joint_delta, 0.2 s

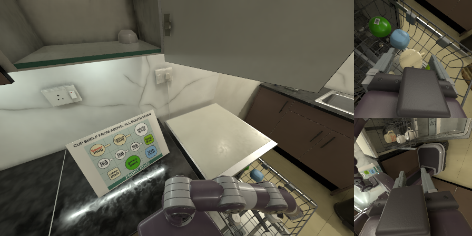R joints 59 37 12 93 -157 -79 109, 290 -404 912, 1 70 -71, -1 -71 -70, 42. L joints -29 86 6 47 -80 41 122, 662 16 702, 66 37 -65, 48 -88 0, 94. Torso joints 638. Base. Head 60 40. Camera -15 71 1524, 38 66 -64, 87 -50 0

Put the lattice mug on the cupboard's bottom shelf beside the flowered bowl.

L500546487460506500490500 B500500500 E500500
